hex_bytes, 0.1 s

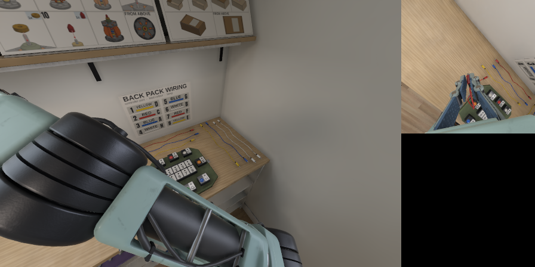R -457 413 306, -11 96 24, 1 -24 97, 11. Head 2 42. Camera 683, 0 67 74, 100 0 0

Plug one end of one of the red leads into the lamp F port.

6E87D986283B753837FFF800800
